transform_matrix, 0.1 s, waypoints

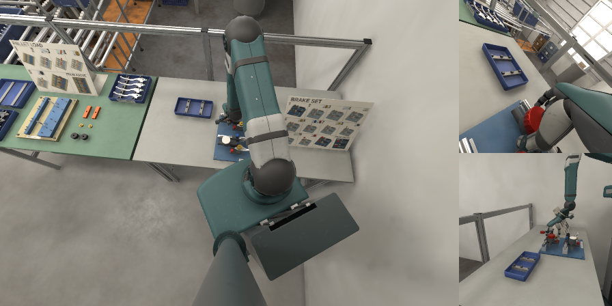R 514 -81 124, 0 0 -100, 98 -21 0, 43, tips 16 7 124, 15 86 125, 6 43 74. Base. Head -25 68. Camera -8 149 1002, 34 -16 -93, -42 -91 0
matrix: 0.209 0.978 0.000 0.514 0.978 -0.209 0.002 -0.081 0.002 0.000 -1.000 0.124; gripper: 0.043; thumb: 0.016 0.007 0.124; index: 0.015 0.086 0.125; middle: 0.006 0.043 0.074
base: 0.000 0.000 0.000
head: -0.437 1.188

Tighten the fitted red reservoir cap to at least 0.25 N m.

matrix: 0.240 0.971 -0.005 0.505 0.971 -0.240 -0.003 -0.094 -0.004 -0.004 -1.000 0.124; gripper: 0.042; thumb: 0.015 0.008 0.124; index: 0.015 0.085 0.125
base: -0.001 0.000 -0.001
head: -0.434 1.183
